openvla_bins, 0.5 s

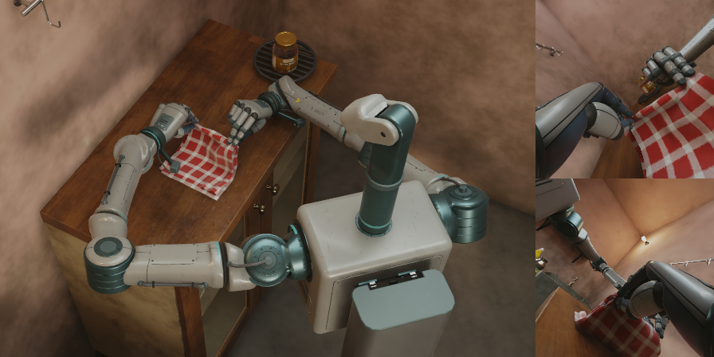R -80 -90 1808, -61 78 -10, -19 -27 -94, 0, tips 16 43 122, 22 56 121, 7 53 125, -8 29 64, -17 31 56. L -190 -136 1839, 30 3 95, -38 92 9, 0, tips 18 -43 122, 23 -57 122, 6 -51 123, -8 -29 64, -17 -31 56. Camera 2358, 1 -61 -79

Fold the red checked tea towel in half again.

134 129 146 150 139 126 1 128 128 128 128 128 128 128 128 128 128 128 128 128 128 128 135 127 147 84 110 144 0 128 128 128 128 128 128 128 128 128 128 128 128 128 128 128
